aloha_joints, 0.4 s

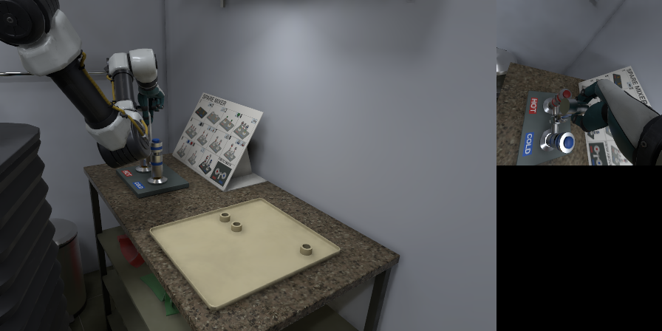R joints 21 23 106 18 -89 11, 518 -351 222, 0 0 -100, 99 -12 0, 10, tips 15 32 124, 25 56 125, 7 58 125, -10 43 56, -22 42 51. Torso joints 460. Base. Camera -669 -404 512, 91 -23 -36, -23 -97 5
[0.365, 0.397, 1.849, 0.308, -1.558, 0.197, 0.10, 0.015, 0.032, 0.124, 0.025, 0.056, 0.125, 0.007, 0.058, 0.125, -0.010, 0.043, 0.056, -0.022, 0.042, 0.051, 0.460, 0.000, 0.000, 0.000]

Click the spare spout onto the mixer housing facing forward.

[0.321, 0.424, 1.862, 0.337, -1.494, 0.245, 0.00, 0.018, 0.055, 0.116, 0.021, 0.043, 0.120, 0.005, 0.049, 0.121, -0.010, 0.043, 0.056, -0.021, 0.041, 0.052, 0.460, 0.000, 0.000, 0.000]
